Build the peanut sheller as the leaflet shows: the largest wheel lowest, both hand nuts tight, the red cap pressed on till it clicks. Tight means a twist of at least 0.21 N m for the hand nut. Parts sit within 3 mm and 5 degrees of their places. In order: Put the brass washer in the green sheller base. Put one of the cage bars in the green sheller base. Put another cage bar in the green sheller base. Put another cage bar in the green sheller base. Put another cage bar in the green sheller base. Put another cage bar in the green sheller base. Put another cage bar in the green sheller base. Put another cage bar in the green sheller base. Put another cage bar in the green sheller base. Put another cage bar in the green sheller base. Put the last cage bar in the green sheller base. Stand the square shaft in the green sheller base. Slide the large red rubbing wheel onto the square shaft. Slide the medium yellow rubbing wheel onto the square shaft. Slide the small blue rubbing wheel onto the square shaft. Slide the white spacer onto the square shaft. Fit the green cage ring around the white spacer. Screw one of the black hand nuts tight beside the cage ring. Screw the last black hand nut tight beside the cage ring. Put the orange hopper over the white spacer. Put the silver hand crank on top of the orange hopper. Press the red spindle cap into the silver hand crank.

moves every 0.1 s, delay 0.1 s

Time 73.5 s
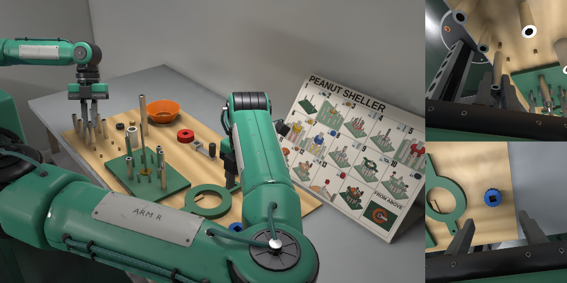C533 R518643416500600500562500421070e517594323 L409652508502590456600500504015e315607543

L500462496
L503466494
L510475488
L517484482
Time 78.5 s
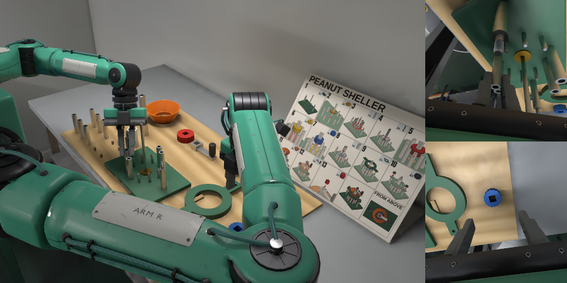C533 R518643416500600500562500421070e517594323 L442657474501590456600500504015e358611539

L499503500
L498502500
hold
L499500499
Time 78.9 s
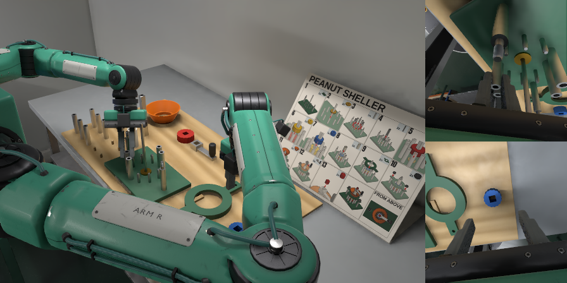C533 R518643416500600500562500421070e517594323 L442658474501590456600500504015e358612539

hold
hold
hold
L499499500500500500514
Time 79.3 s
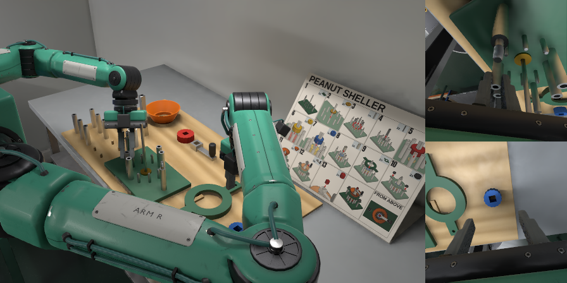C533 R518644416500600500562500421070e517594323 L442658474501590456600500504015e358612539

L499499500500500500510
hold
hold
L498495500
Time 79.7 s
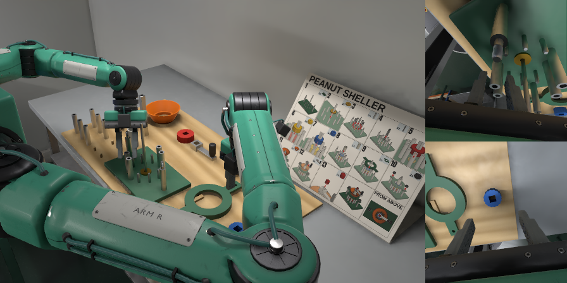C533 R518644416500600500562500421070e517594323 L443658474501590456600501504029e358612539

L498486500
L498476501500500499506
L498467502
L496466506500502500500
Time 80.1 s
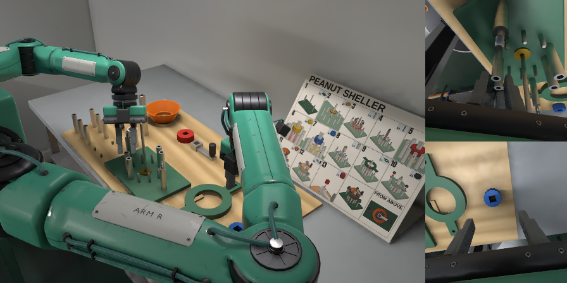C533 R518644416500600500562500421070e517594323 L442653474502590456600500504025e358610540

L492472513500504500500
L487482522500507500500
L481492531500510500505
L478498535500513500503e480496505
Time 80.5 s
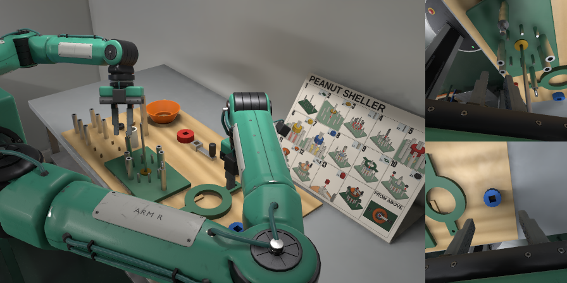C533 R518644416500600500562500421070e517594323 L440642479499590456600500498025e355604541

L478500536500513501500
L478499535500513501500
L476499535500513500500
L476500535500513500500
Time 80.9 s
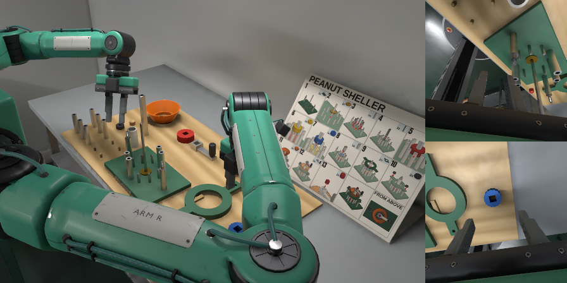C533 R518643416500600500562500421070e517594323 L431641495491590457598500479028e347603543

L478500535501513500500
L479499535501513500503
L478498535500513500500e487494501
L478500534500513500500e488490501
